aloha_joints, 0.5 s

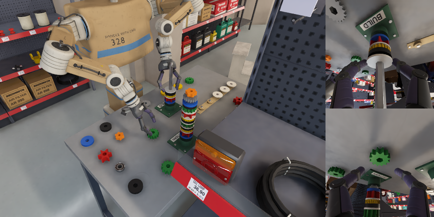R joints 97 35 -124 106 -34 -18 28, 470 -185 59, 41 28 -87, -58 82 0, 69, tips 0 -43 146, 0 42 147. L joints 109 2 -113 115 -58 -21 83, 393 22 136, 44 -24 -87, 46 89 -1, 55, tips 0 36 146, 0 -35 146. Torso joints 581. Base. Camera 987 -646 754, -53 55 -65, 71 70 1
[1.907, 0.040, -1.970, 2.004, -1.018, -0.374, 1.449, 0.43, 0.000, 0.036, 0.146, 0.000, -0.035, 0.146, 1.701, 0.618, -2.161, 1.843, -0.589, -0.312, 0.487, 0.55, 0.000, -0.043, 0.146, 0.000, 0.042, 0.147, 0.581, 0.000, 0.000, 0.000]

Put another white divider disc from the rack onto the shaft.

[1.885, 0.039, -1.983, 1.996, -1.009, -0.396, 1.437, 0.47, 0.000, 0.039, 0.146, 0.000, -0.039, 0.146, 1.701, 0.618, -2.161, 1.842, -0.588, -0.312, 0.487, 0.55, 0.000, -0.043, 0.146, 0.000, 0.043, 0.147, 0.581, 0.000, 0.000, 0.000]
